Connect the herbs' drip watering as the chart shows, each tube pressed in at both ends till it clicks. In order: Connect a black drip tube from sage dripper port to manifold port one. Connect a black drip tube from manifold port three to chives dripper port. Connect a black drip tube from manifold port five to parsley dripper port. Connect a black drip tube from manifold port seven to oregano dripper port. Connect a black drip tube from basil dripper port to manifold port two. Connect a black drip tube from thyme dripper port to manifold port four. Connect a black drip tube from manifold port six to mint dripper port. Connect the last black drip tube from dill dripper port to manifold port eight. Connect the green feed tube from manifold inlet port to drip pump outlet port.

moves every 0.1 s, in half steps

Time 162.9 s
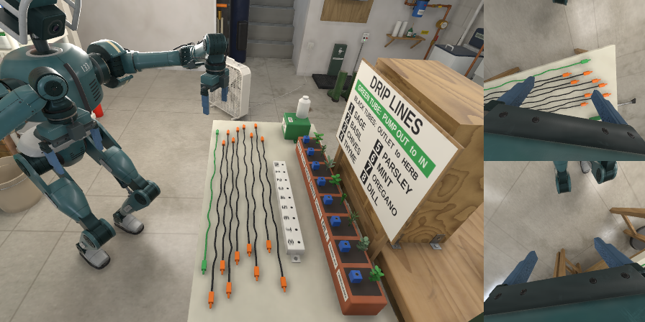C539 R399623396500600500548500588110e348600351 L484618474500600500547500588110e454595535

hold
hold
L502502497500500497500
L509504492498502493500
L512506487496504489500
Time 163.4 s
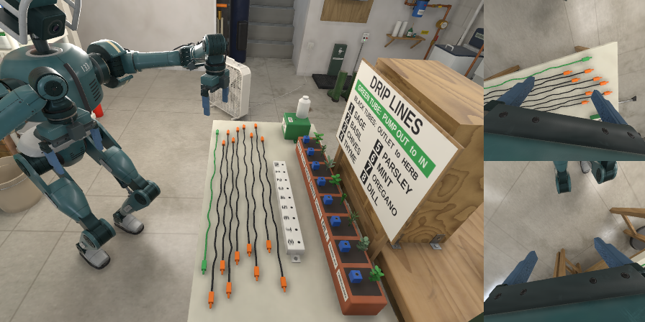C539 R399623396500600500548500588110e348600351 L485619473504600499548499588110e454595535

L516508482494504485500
L522510477493506480500
L527510470492510474500
L529508464490512470500
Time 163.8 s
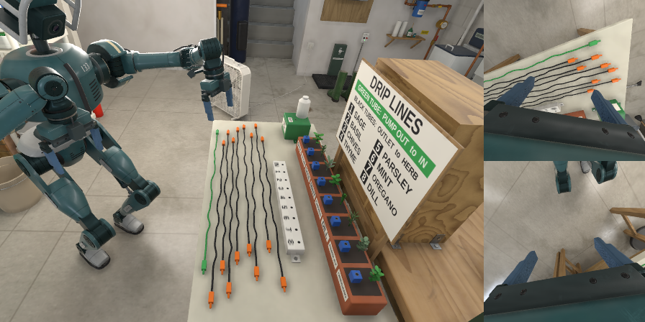C539 R399623396500600500548500588110e348600351 L489621468517598494552496585110e454597535

L530506460488514469500
L531502453486518465500e500502507
L529496444486524459500
L527488438485528454500
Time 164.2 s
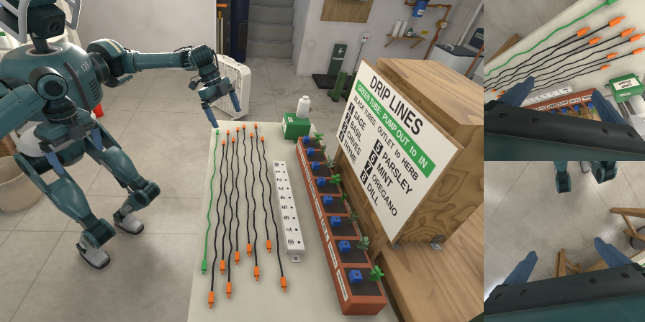C539 R399623396500600500548500588110e348600351 L497621456545587478563487577110e454598536

L520484430483532450500
L508474426483538450500e500512507
L498464423483542447500e499510512
L492456424482544444500e499512512
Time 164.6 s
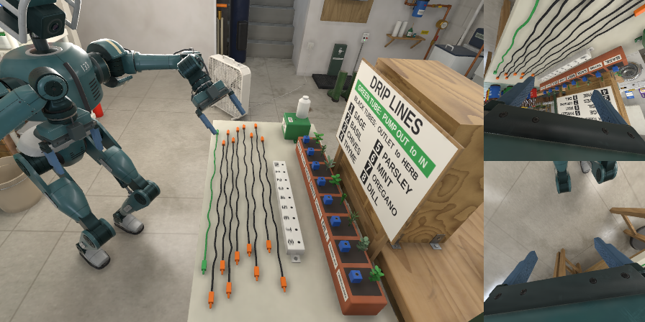C539 R399623396500600500548500588110e347600351 L498615440564561453574468559110e454600537

L489448429483546440500e499514514
L487440440487546435500
L487434450489544429500
L486432462493542422500
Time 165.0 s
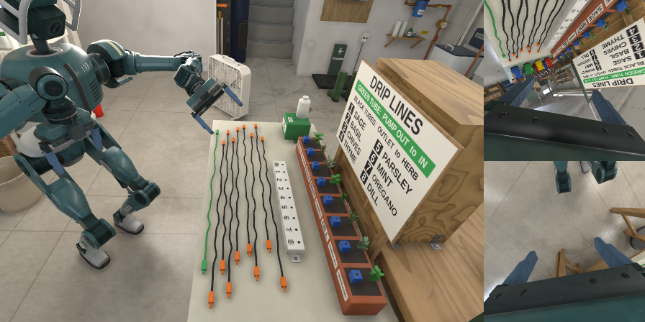C539 R399623396500600500548500588110e348600351 L496602427564522427566436539110e454604540

L482434474499540419500
L474442485505540414500
L465454494510538410500
L454472498515536406500
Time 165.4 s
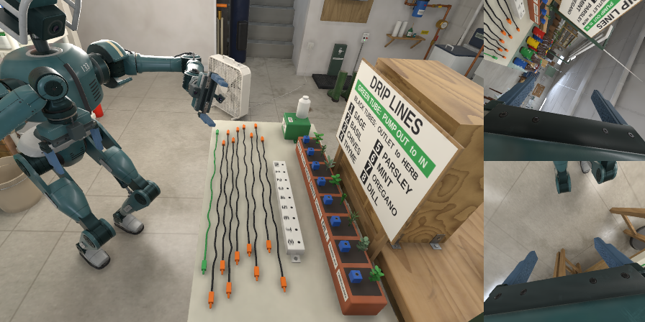C539 R399623396500600500548500588110e348600351 L490590424543490410520404520110e452607546

L444488501522536401500
L434508505529536399500
L426530509533538400500
L420548517539542399500e491478526
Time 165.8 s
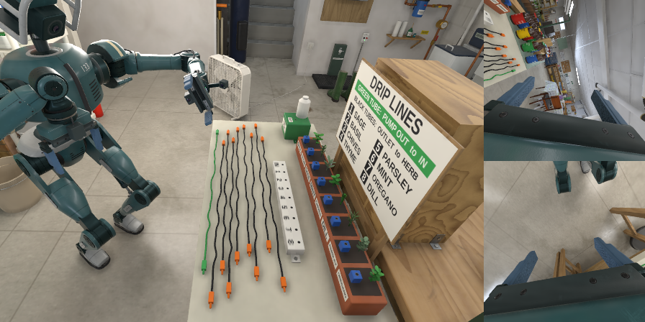C539 R399623396500600500548500588110e348600351 L475593426507493401448414503110e450606552

L423566529544544398500e491470528
L432582544549546399500
L450594560551546406500
L472598577555546411500
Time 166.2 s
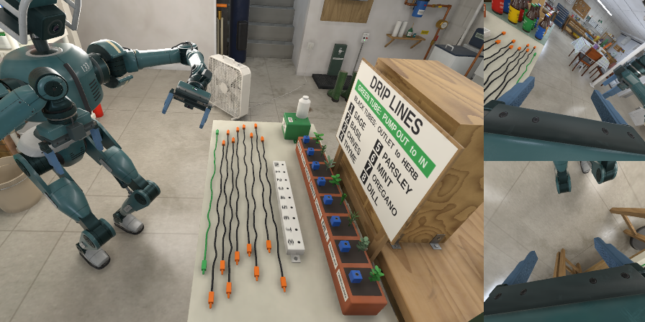C539 R399623396500600500548500588110e348600351 L462612436483534408405471507110e448599558

L493598592557544418500
L511592606558542426500e484466525
L525582614558538436500e483464522
L535568619559534445500
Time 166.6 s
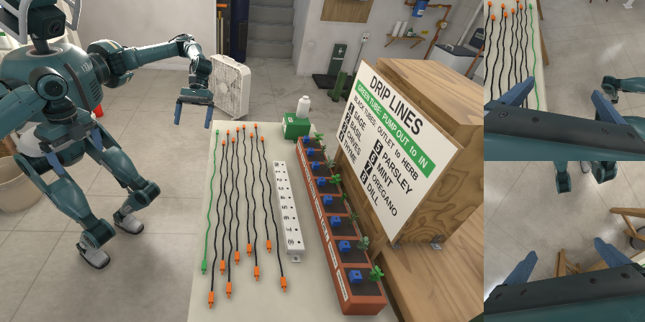C539 R399623396500600500548500588110e348600351 L465631460489578438408515535110e444593564

L542554624559532452500
L545538624557528458500e484484521
L544524621556524465500e485478516
L541512616553518470500
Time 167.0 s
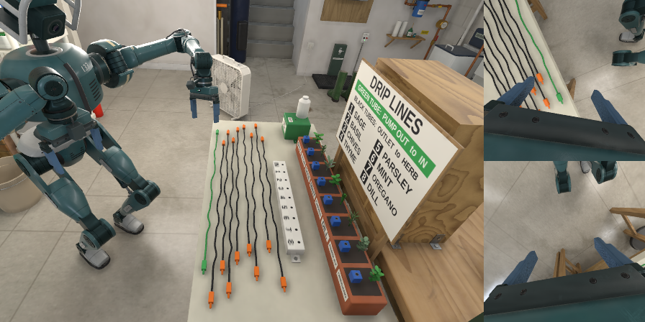C539 R399623396500600500548500588110e348600351 L474639487507597476423521560110e440589569

L537504608549514475500
L531496598544512481500
L527490588539510484500e489490512
L522488574534506488500e491490508
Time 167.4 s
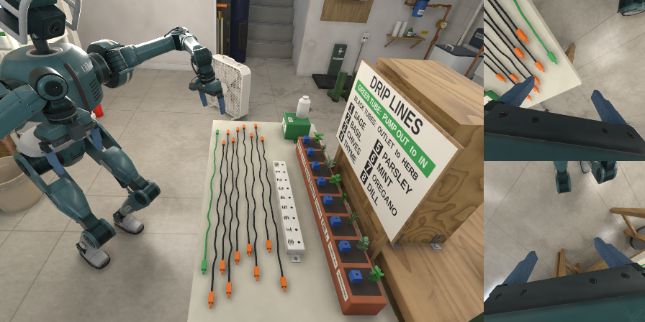C539 R399623396500600500548500588110e348600351 L481638508520598506431510572110e437588573

L516486562530504490500e492492507
L511488548523504492500
L508488536519502494500
L505492526512500497500
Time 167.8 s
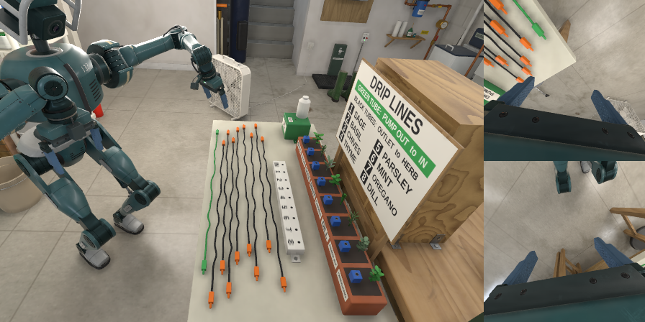C539 R399623396500600500548500588110e348600351 L483636518525594521433501574110e436587574

L502496514506500499500
L499500504503500500500
L500500500
hold
hold
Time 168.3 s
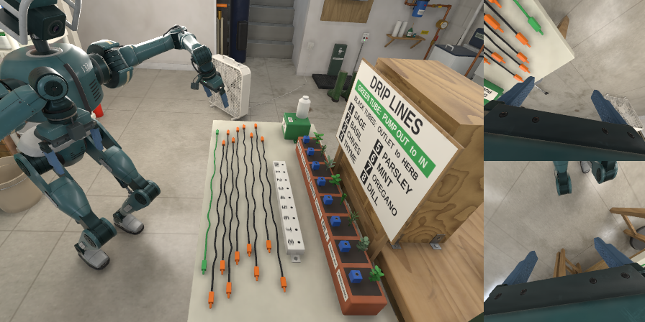C539 R399623396500600500548500588110e348600351 L483635519526594523433500574110e436587574

hold
B503497503
B508493507
B513489513
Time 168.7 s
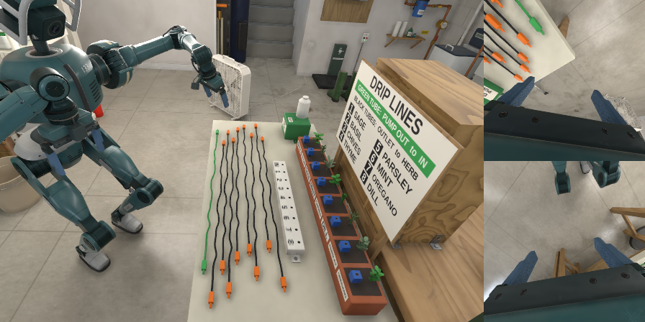C539 R401623394500600500547500589110e350600349 L483635518525594524432500573110e436587573

B518485518
B522480522
B526476525
B530473529
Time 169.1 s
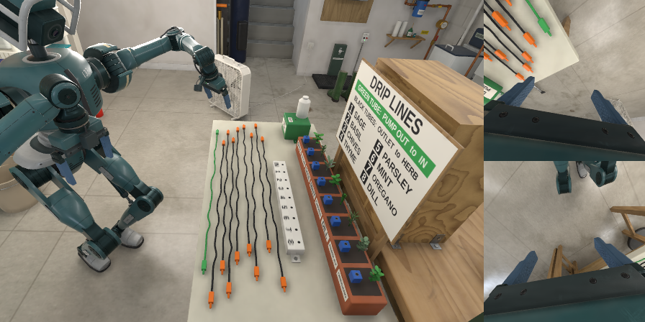C539 R412623386500600500540500592110e362600339 L485635516524594525427500569110e434587568

B534471533
B537469536
B540467538
L501500498 B540466539
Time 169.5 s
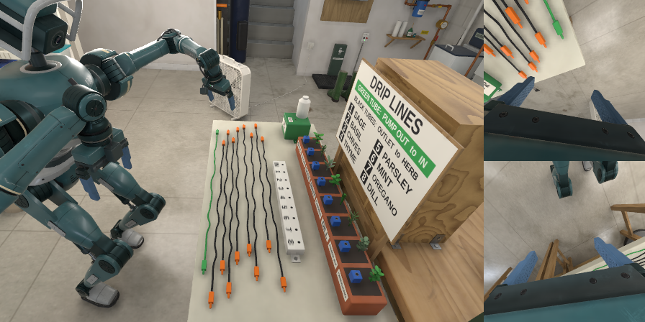C539 R430623375500600500530500595110e385600323 L489635512521594528420500560110e432587558

B542464541
B542464541
B542464541
B541466540
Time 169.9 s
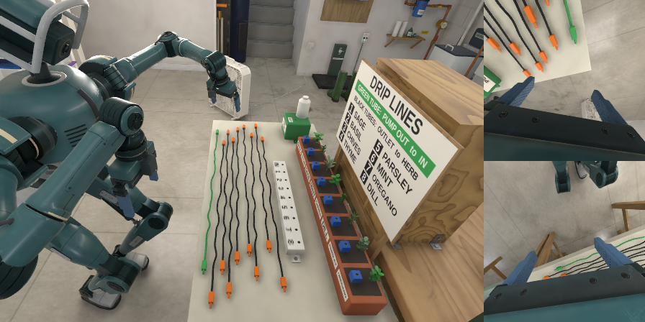C539 R452623365500600500518500598110e414600307 L493635508517594530413500550110e431587546

B540467539
B537468536
B534470533
B532473531
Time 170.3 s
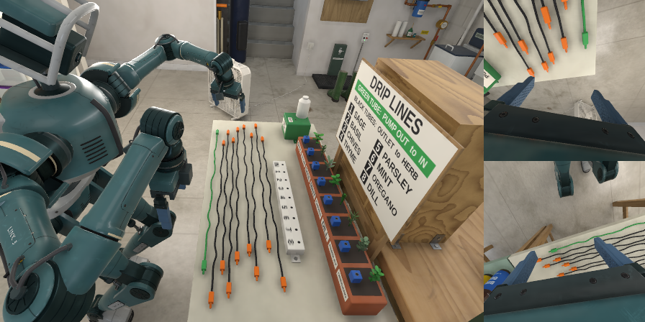C539 R472623358500600500507500600110e441600297 L497635505514594532408500540110e431587536

B528476527
B523479523
B519483519
B515487515
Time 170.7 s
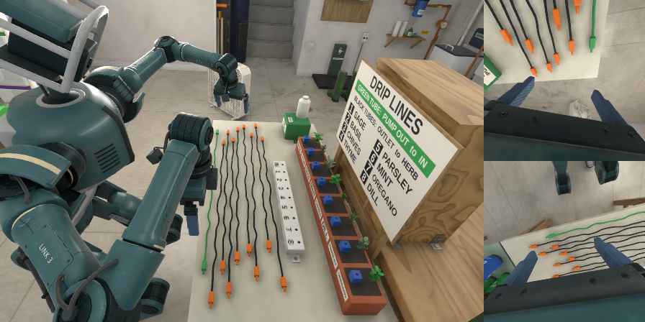C539 R485623355500600500500500600110e460600292 L500635503511594533406500533110e432587530

B510492510
B504496504
hold
hold
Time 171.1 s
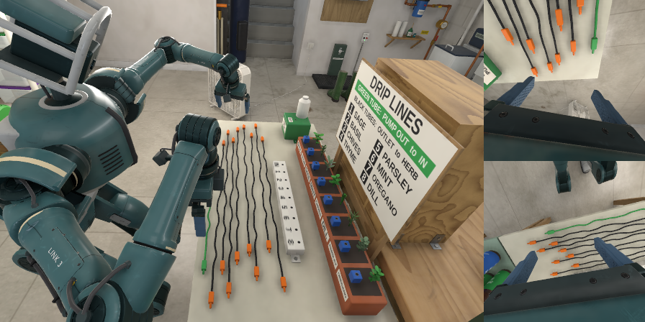C539 R487623355500600500499500600110e464600290 L500635503511594533405500532110e432587528

hold
hold
R518504493495514496491e498488499 L510500493503496500491
R536506485492528491483e495476496 L522500487506494499482
R544508481490532490500e494470495 L528500483506492499500
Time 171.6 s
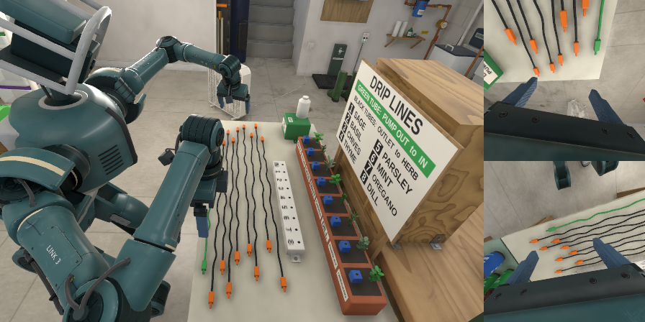C539 R490623354502600497506503600106e464597290 L502635502511593534405500531100e436586526

R543508483491532488482e496470499 L526500482506492499487
R543506483490534487500e499470504 L525500484506492499500
R544508481488534489491e501474506 L525500484506492499491
R542508481488532489500e503472510 L525502484506492499500
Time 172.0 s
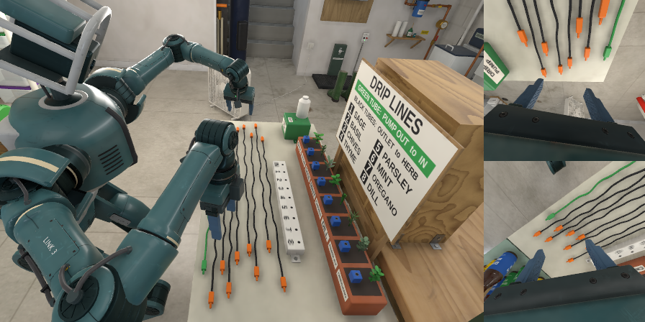C539 R501625349509599487535510593075e464591291 L509635498508592539403499524074e443583521

R542508481491532488491e501472508 L526504485507492498491
R542506481491534488500e503470512 L526504485507492498500
R540506483488534489491e508472519 L525502484506492499491
R540506483488532489500e508474519 L525502484506492499500
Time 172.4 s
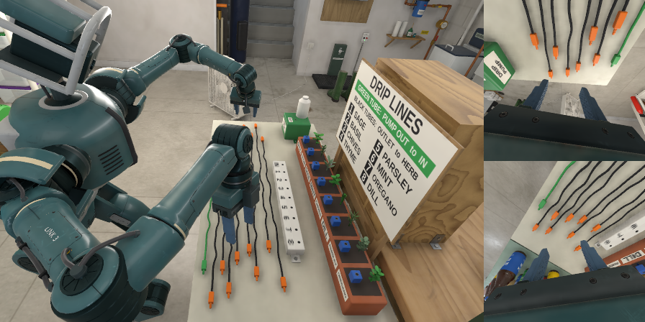C539 R510627345512596476558513580058e465585294 L514636494506589544402498517056e451581516

R540510483491532488491e509474522 L526504485506492499490
R543512483490532487500e511474526 L528506483506492499500
R543514483488532489491e514480528 L528506483506492499490
R540516483490534490500e517490528 L528506483507492498500
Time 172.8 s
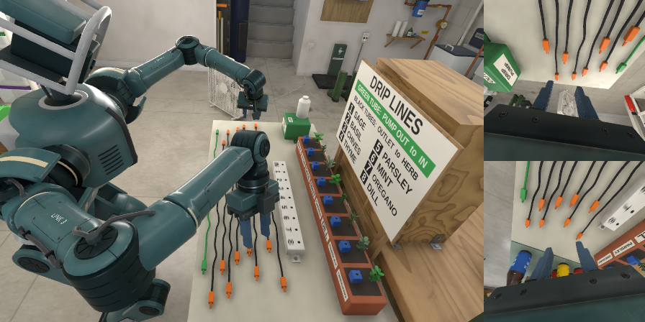C539 R520629340512593465577513563040e467580299 L520637491504587548401498511038e458580509

R540516483491532488491 L526508482507492498491
R539518484488532489500 L526510482506492499500
R539520484488532489491 L525512484504492498491
R536524485490532487500 L524512485504492498500
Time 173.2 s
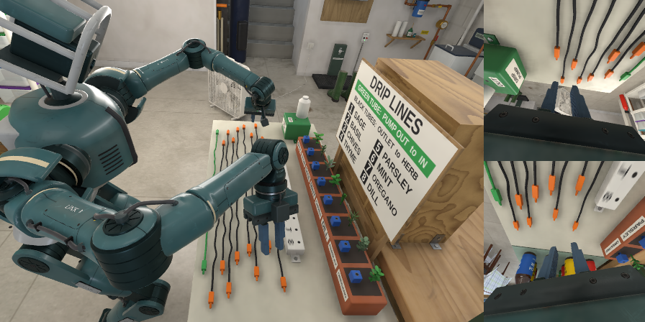C539 R529633337510589455591510540022e472581306 L526639487501585552400499505020e465581502

R535528484490532487500 L522514487506492499500
R532532487490534490500 L520518487507492498500
R527536490490532490500 L517522488507492498500
R519538492490530490500 L516522489506494499500
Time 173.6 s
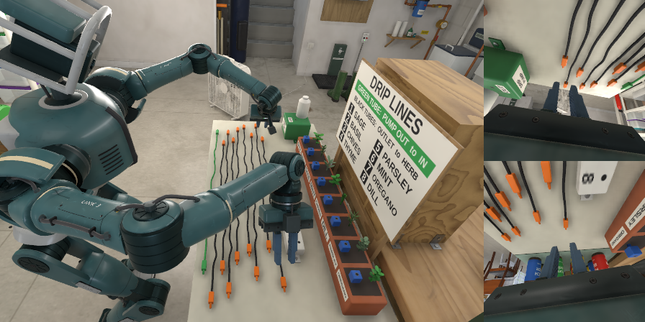C539 R535640333504584447599505515022e477585313 L530643484499583556400500498020e470583496

R512538494490526490503 L513524490503496500500
R507536498495516494500 L509522494
R501528498500506497497 L504518498
R498516499 L501510498
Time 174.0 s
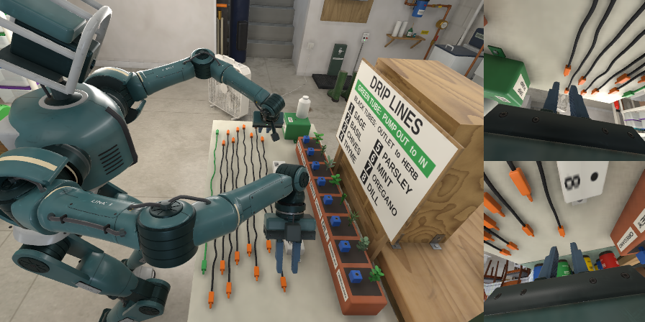C539 R537648332501582443600500502021e479590317 L532648483498582557400500496020e472586492

R500506500
hold
hold
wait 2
R500516500 L500516500
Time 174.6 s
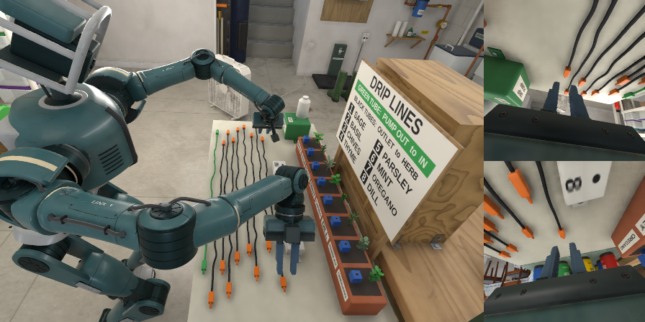C539 R537648332501582443600500502021e479590317 L532648483498582557400500496020e472586492

R500532500 L502532501
R500538500 L502538501
R500532500 L501532498501498498500
R500526500498498499500 L498526499
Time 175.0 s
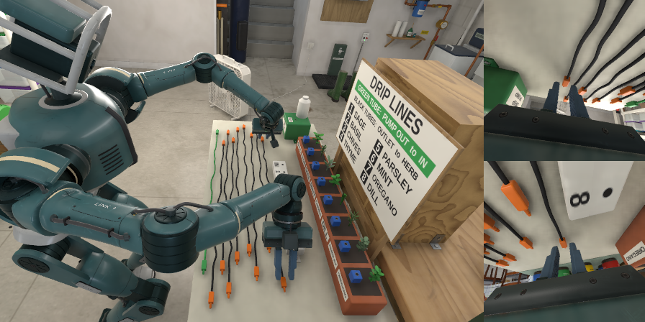C539 R537655332501582443600500502021e480593317 L533655483498582558400500496020e473590492

R501518498 L500520497500500500500
R500510500500500500500
hold
L500500500
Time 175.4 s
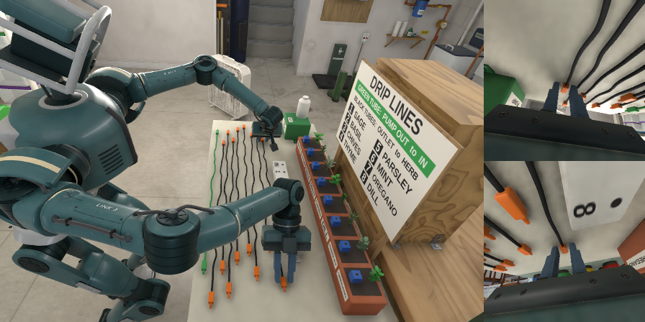C539 R537658332501582442600500502021e480595318 L533658482498582558400500496020e474591491

R500500500500500500479 L500500500500500500480
hold
hold
hold
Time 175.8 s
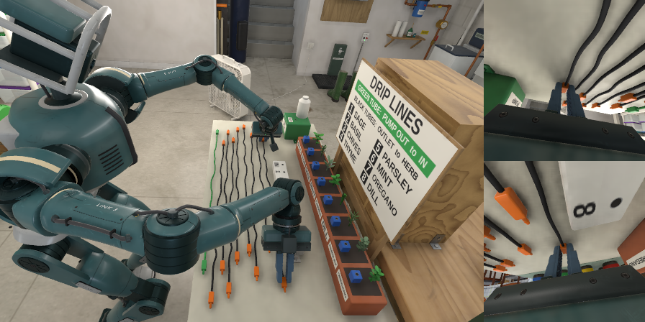C539 R537658332501582442600500502011e480595318 L533658482498582558400500496011e474591491

R500496500 L500496500
R500474503504502498500 L501476496498498499500
R501450508508504496500 L502452491494496495500
R500428513517510490500 L501432488486490489500
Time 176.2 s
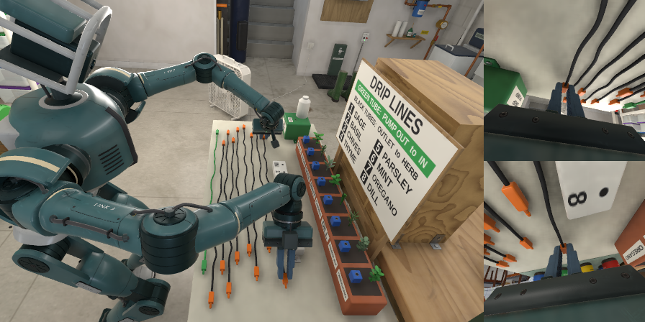C539 R537653333502583445600499501011e479592316 L533653481498583556400502494011e473589492

R499418514524514485500 L502422487476484485500
R502414517526516485500 L504420485473482482500
R504412521528518483500 L502418484474482481500
R509412524528518483500 L506420485474482481500
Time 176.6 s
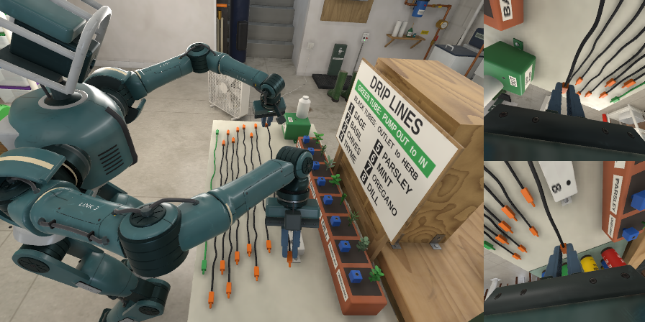C539 R538634337507592461598488488011e475584311 L533635478504592540403513480011e468582498

R514412525528518483500 L511418486472482481500
R523416530528516486500 L518422483472482481500
R532424534526516485500 L524426478474482481500
R543432540528516483500 L535430476474482481500
